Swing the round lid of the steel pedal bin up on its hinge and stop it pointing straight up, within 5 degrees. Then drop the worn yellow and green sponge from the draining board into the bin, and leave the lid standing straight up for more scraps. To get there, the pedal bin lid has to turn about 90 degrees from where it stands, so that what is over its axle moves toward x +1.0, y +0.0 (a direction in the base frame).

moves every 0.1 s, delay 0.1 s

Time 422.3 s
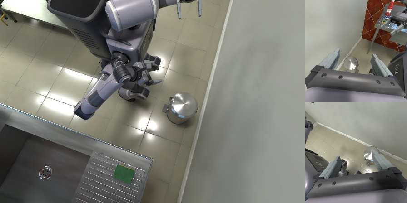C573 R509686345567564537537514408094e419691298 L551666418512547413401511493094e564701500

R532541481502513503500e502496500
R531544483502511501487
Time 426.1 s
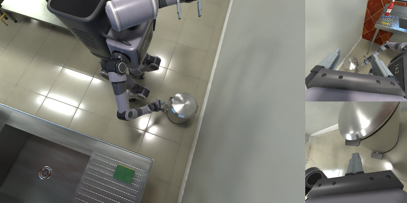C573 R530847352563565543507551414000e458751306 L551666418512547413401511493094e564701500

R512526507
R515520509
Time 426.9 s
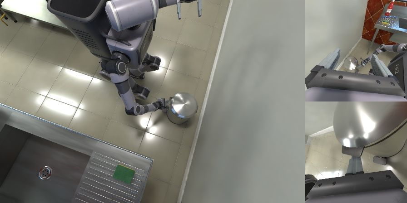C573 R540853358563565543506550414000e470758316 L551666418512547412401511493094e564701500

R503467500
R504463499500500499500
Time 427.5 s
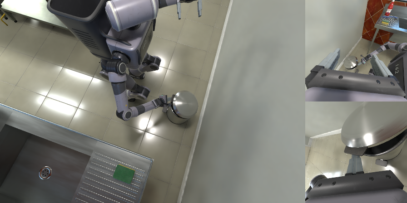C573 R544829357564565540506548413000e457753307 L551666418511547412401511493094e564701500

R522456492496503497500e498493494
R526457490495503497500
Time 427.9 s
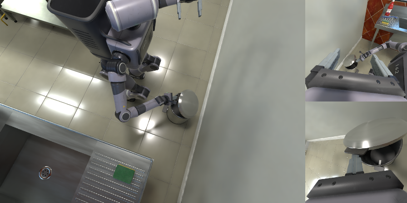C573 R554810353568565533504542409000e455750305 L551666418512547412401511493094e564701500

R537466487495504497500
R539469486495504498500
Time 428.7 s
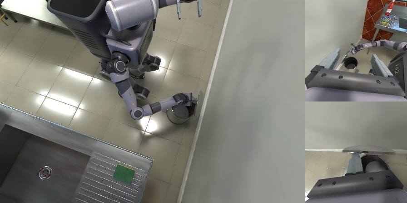C573 R588788341574565518497530405000e478745308 L551666418512547413401511493094e564701500

R528496490
R523497492
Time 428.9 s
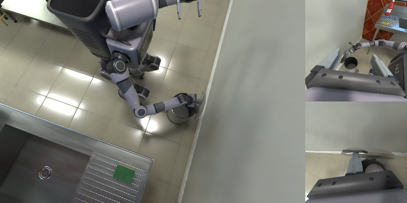C573 R594787338574565518497530405000e483744310 L551666418512547413401511493094e564701501

R517499493
R512499495
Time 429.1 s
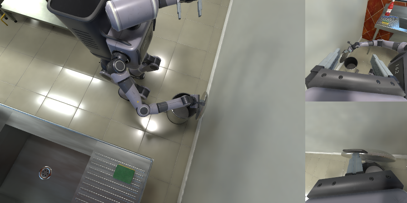C573 R599787337574565518497530405000e488743312 L551666418512547413401511493094e564701501

R507500497
hold
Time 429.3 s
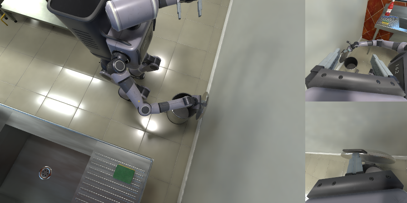C573 R601787336574565518497530405000e490742313 L551666418512547413401511493094e564701501

hold
hold
R493495501
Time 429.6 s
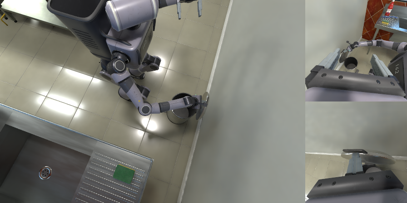C573 R602787336574565518497530405000e490742313 L551666418512547412401511493094e564701501

R485489500499501500500
R477480496
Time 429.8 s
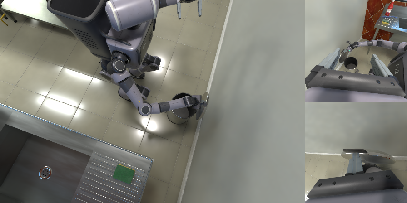C573 R600786336574565517497530405000e489742313 L552666418512547412401511493094e564701501

R472472491499501501500
R469465485498501501500e475482475
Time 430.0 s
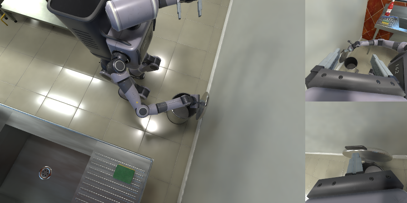C573 R596782335575565516496529404000e485741309 L551666418511547412401511493094e564701501

R468462481498502501500e472477474
R469461477498502501500
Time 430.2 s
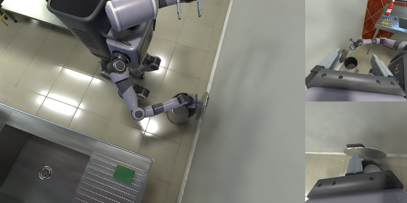C573 R589775332574565514495527404000e479738304 L551666418511547412401511493094e564701501

R470460474498502501514
R470461472498502501508
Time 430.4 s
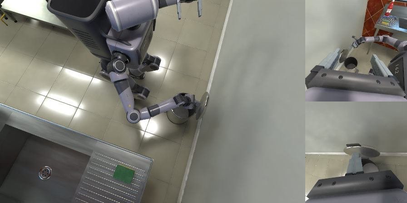C573 R582766328574566512493526404000e473733299 L551666418511547412401511493094e564701500

R471461471498502501515
R471462471498502501500
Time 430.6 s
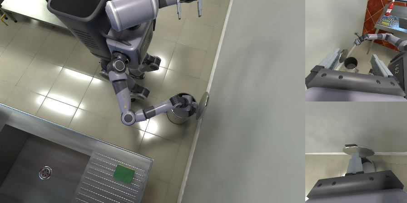C573 R576758322574566510491524403000e467728295 L551666418511547412401511493094e564701500

R471463471498502501524
R470464469498502501500
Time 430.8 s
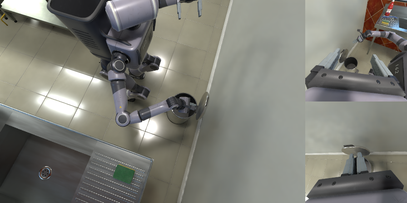C573 R570750316574567507489523403014e460723292 L551666418511547412401511493094e564701500

R471465469498502501508
R470465468498503501500
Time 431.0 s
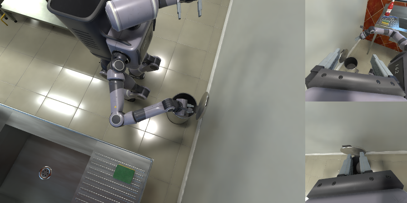C573 R563742309574567505488521403024e454718291 L551666418511547412401511493094e564701500

R469466469498503501509
R469467468497502501500
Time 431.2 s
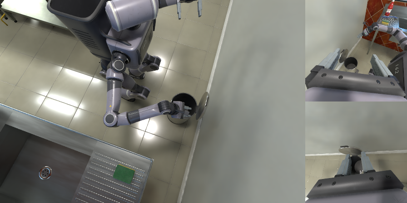C573 R557734303573568503486519403032e447713290 L551666418511547412401511493094e564701500

R468468468497502502509
R467469467497503502500
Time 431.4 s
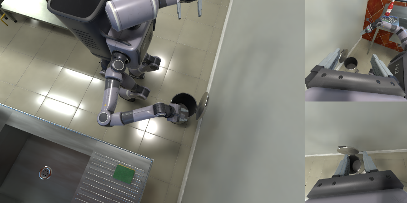C573 R550727296573568500484517403041e441709290 L551666418511547412401511493094e564701500

R466470468498503501509
R465472468498503501500
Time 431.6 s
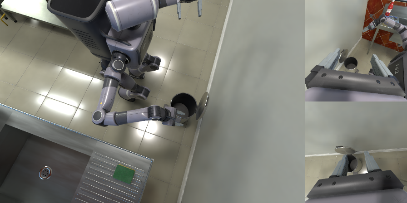C573 R542720289572569497482515403050e435706291 L551666418511547412401511493094e564701500

R464472467497503501509
R463474468497503501500
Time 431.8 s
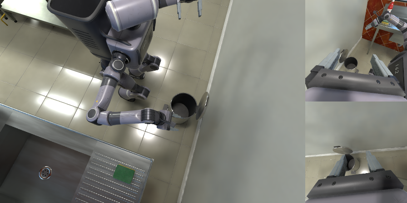C573 R535714282572569495480514403059e429703293 L551666418511547412401511493094e564701500

R461476467498502501508
R460477467498502501500e481494508
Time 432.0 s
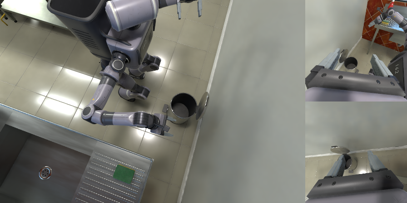C573 R527708276571570492477511403068e424700295 L551666418511547412401511493094e564701500

R460480468497503501509e483496508
R459482468497503501500
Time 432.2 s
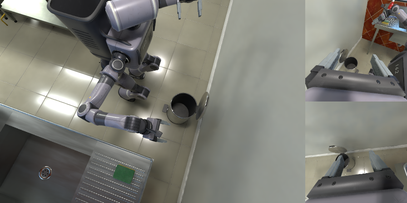C573 R518703269571570490476510403076e420698297 L551666418511547412401511493094e564701500

R457484468498503501509
R456486468498503501500
